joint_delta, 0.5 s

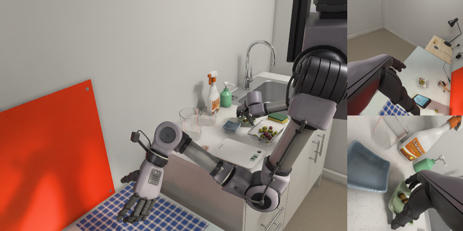R joints -19 31 89 -15 -57 55, 323 -570 21, -18 -27 -94, 76 -65 4, 89, tips 14 -8 124, 26 104 125, 5 88 125, -11 40 66, -27 37 59. L joints 12 5 110 -32 -99 127, 504 412 267, 72 10 -69, 43 -84 32, 96, tips 15 12 123, 26 -105 124, 5 -106 125, -16 -106 122, -40 -102 103. Torso joints 750. Base. Camera 99 924 851, 36 -81 -47, -93 -37 -7

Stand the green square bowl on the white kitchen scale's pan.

R499501503501498500477t500520503i499489502m500490499r500500497l500500498
